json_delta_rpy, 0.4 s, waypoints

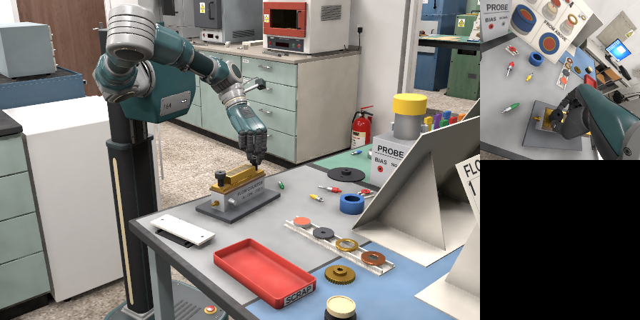R 450 -67 112, 0 0 -100, 93 -37 0, 11, tips 15 29 124, 15 66 126, 7 43 72, -9 40 65, -21 39 58. Base. Camera 1084 -1032 524, -54 77 -34, 82 57 -2

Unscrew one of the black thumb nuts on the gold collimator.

{"arm": {"position": {"x": 0.1, "y": 0.0, "z": 0.0}, "grip": 0.00, "thumb": {"thumb_x": -4.2, "thumb_y": 15.1, "thumb_z": -3.5}, "index": {"index_x": 4.7, "index_y": -15.2, "index_z": -4.0}, "middle": {"middle_x": -0.1, "middle_y": 0.0, "middle_z": -0.5}, "ring": {"ring_x": 0.0, "ring_y": 0.0, "ring_z": -0.3}, "little": {"little_x": 0.7, "little_y": 0.0, "little_z": -0.8}}}
